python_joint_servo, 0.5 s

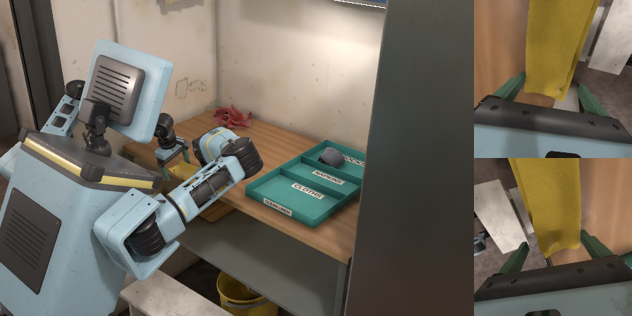R joints 139 13 -115 91 -85 64 -14, 563 -25 7, 26 4 -97, 97 0 26, 99. L joints 144 35 -122 103 -86 61 -26, 566 183 8, 25 -4 -97, -97 0 -25, 101. Torso joints 372. Base. Camera -555 -1113 969, 66 58 -47, 66 -75 0
right.servo_j([2.423, 0.227, -2.000, 1.593, -1.489, 1.124, -0.236])
right.gripper.move(0.099)
left.servo_j([2.516, 0.618, -2.130, 1.794, -1.509, 1.063, -0.454])
left.gripper.move(0.101)
torso.move(0.372)
base.move(0.000, 0.000, 0.000)

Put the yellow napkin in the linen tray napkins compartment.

right.servo_j([2.526, 0.228, -2.079, 1.782, -1.738, 1.043, 0.040])
right.gripper.move(0.085)
left.servo_j([2.546, 0.691, -2.129, 1.988, -1.829, 1.025, -0.205])
left.gripper.move(0.087)
